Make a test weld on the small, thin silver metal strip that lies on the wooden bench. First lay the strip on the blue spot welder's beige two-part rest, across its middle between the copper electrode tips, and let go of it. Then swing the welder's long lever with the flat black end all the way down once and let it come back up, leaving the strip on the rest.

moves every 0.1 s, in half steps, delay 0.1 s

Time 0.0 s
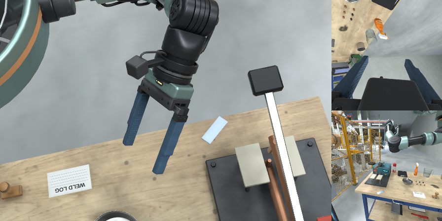C565 R470691314461563433562465430080e462692411

hold
R503510505502500499500
R506528513506498495500
R512552523512496492500
R515574535515494490500
R520590544521494487500
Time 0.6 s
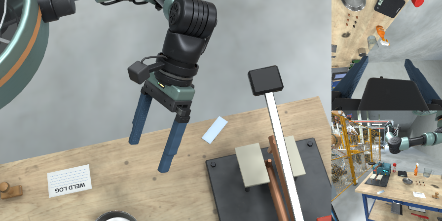C565 R472702319466570438563467429080e460695415

R521596547524494486500
R522600549526494485500
R522600549525492483497
R523598551525492483500
R521598552528492484495
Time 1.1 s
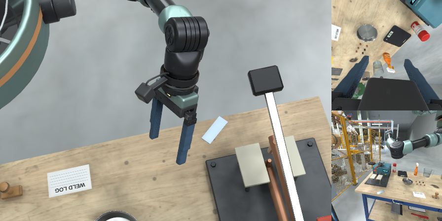C565 R478727331480586452563474427077e455699422

R521598552528492484500
R521598552528492484495
R521598552528492484500e485518510
R523596551529492481496e487518506
R523596551529492481500e490514503
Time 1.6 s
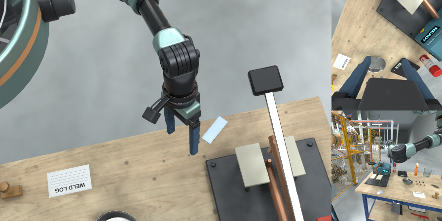C565 R484755346498597476565483426064e450703427

R523596551530492483495e493514499
R522596554530490483500e496516496
R523594551527490482495e497520490
R523592551527492482500e499522485
R523592551527492482496e500524478
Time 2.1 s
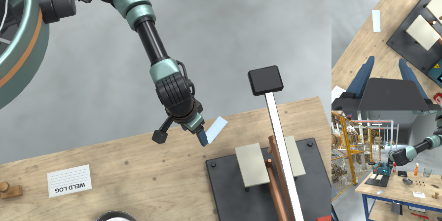C565 R490782360515599503570492429054e448708426

R525594550527492482500e501528470
R524592548527492482500e501532466
R524592548527492482500e500536460
R526592547525492483500e498540452
R525586546523492484500e496540446
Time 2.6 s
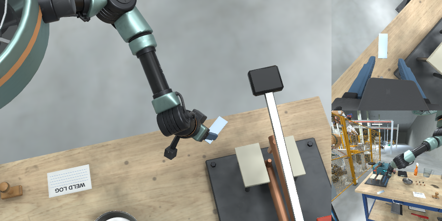C565 R498809374530591530574498433050e448716417

R522578540520494486503e504528440
R518562531517496489500e508516445
R513542522512496492495e502514459
R506522513504498496500
R502508504
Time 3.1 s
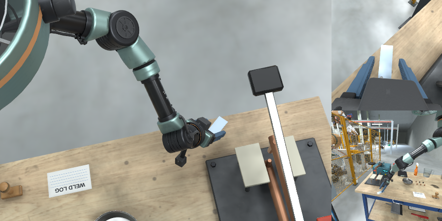C565 R503826384537581546577500437053e448724401

R500500500500500500505
hold
hold
R502500499
hold
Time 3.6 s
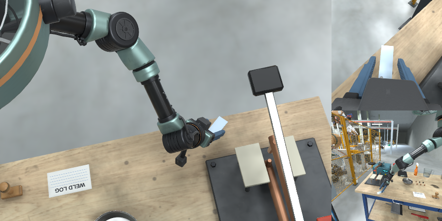C565 R503826384537581546577500437048e448724401

hold
R497502499500500500497
R497512499
R496524497
R496524497
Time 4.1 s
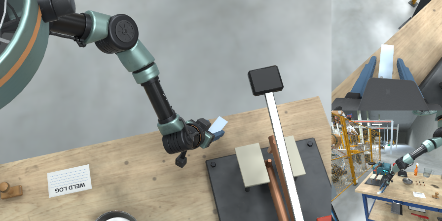C565 R502829383537581546577500437045e448726399

R499516498
R500508500
R500506500500500500460
R500506500500500500460
R500506500498500501460
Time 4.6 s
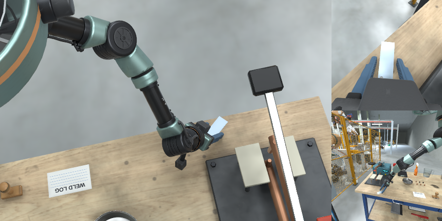C565 R503831383538580546577500437032e447727397

R498506501498500501468
hold
hold
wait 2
R498486501
R498466501
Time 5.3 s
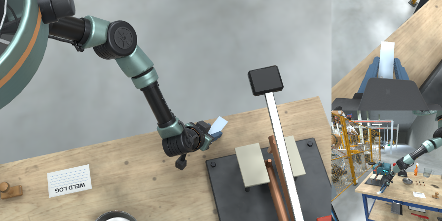C565 R502830383538581546577500437031e448726399

R502438504
R502418499
R503410487500506500500e516458541
R504412476503514501500e516460532
R506434459502522499500
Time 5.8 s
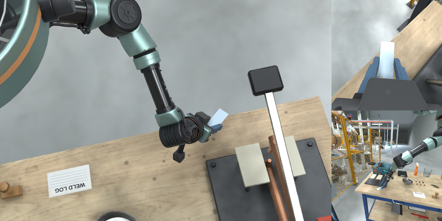C565 R502813382539581544576499435031e451717409

R510458444502530499500
R511472436502534499500
R510478435500534500500
R513482437500534500500
R521482438499534498500
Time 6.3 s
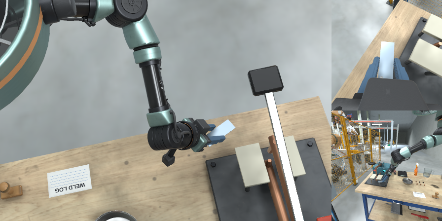C565 R505800365551580531552500415031e457709407

R535488440499534498500
R551494445500534500500e513488476
R565500456500530500500e510492475
R571504467499524498500e509494473
R557504480499516498500e506498477
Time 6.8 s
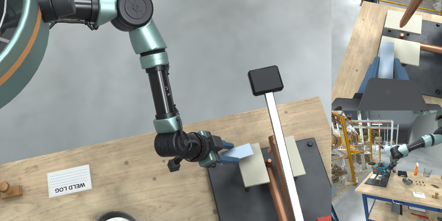C565 R518798351558580515524500403031e460706400

R538504490499510498500
R518502496
hold
hold
hold
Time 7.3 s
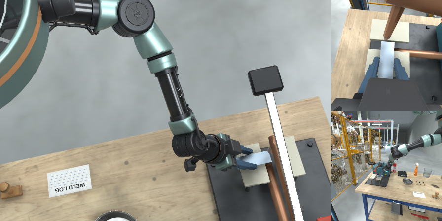C565 R525799348560579510518499402031e461706398

R513502500501500502500
R529506499
R535508498
R534510501
R530510503
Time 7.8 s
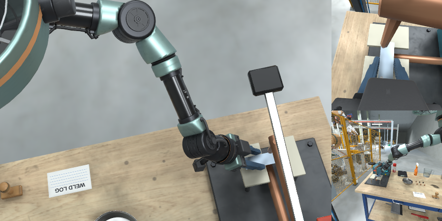C565 R533801348559580511518500402031e461707393

R524508504
R514508502
R505508502500498500514
R502504499
hold
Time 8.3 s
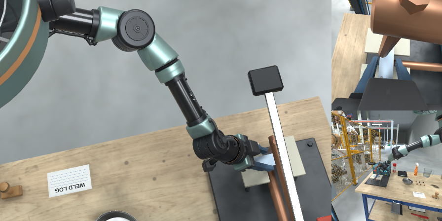C565 R536803349559580511519500402044e461708390

R500500500
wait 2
R486486498
R469468496500500500503
R457446499500502500500
R449428505500504500486
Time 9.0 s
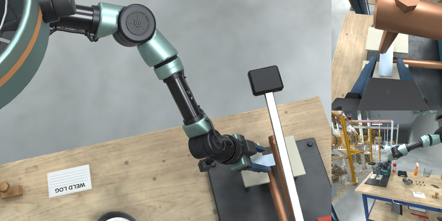C565 R533799348559580511518500402048e461706393

R456414520500506500500
R464408531500508500488
R470406539502510499500e489438577
R476406541502512499492
R477406543499512498500
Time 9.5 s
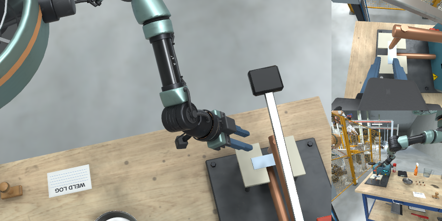C565 R521773355561579506510500401019e460686417

R477404543499512498492
R477404543502512499500
R479406542502510499491
R487406545499510498500
R502412544499512498500
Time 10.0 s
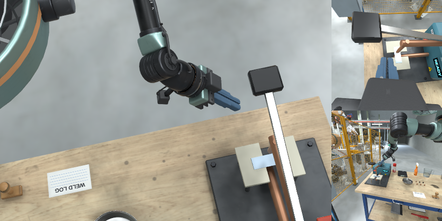C565 R514746367562578499499500400000e449664434

R542442539502508499500
R581476531502504499500
R584502521500502500500
R567516513
R538532508
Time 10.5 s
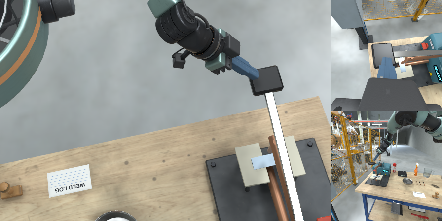C565 R528737376563578496494500400000e447659435

R512542505
R499548512
R496548515
R496550515
R496546511
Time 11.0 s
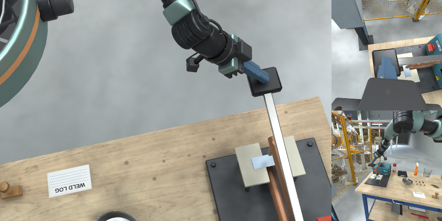C565 R532747379563577496494500400000e449667435

R497538508
R499528503
hold
R499512498
hold
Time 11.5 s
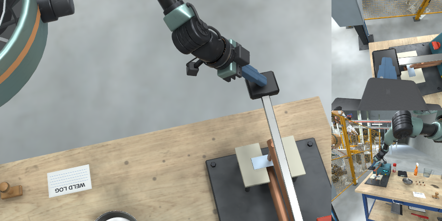C565 R532754381564577496494500400000e449672436

hold
R499492494
R501474488
R504456485
R501446484500500500515
R495440485e495464498
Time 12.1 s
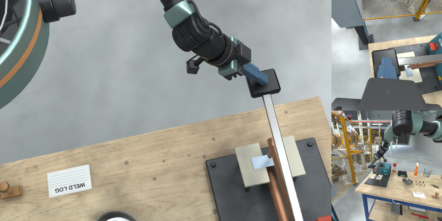C565 R532748379563577496494500400000e449668435

R481440489501500502540e488462504
R450446489499500503531
R420456484499500503540
R411468482501500502527
R415478482501500502522
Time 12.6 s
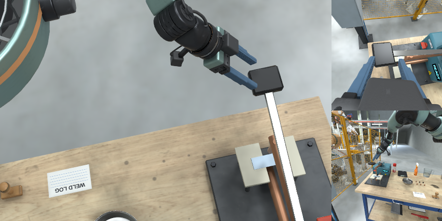C565 R522733375562578496494500400058e445657437

R437486487
R461492493e489504510
R481496498e494512510
hold
R499500498
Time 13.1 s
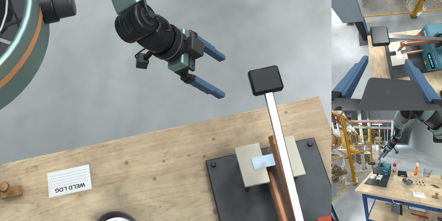C565 R507730372562579496494500400080e440654440

hold
hold
hold
hold
hold
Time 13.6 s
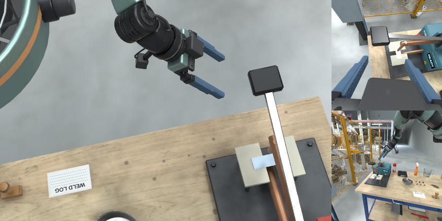C565 R507730372562579496494500400080e440654440

hold
hold
hold
hold
hold
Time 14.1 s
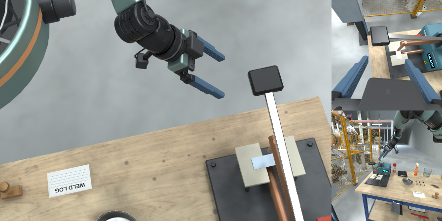C565 R507730372562579496494500400080e440654440

done
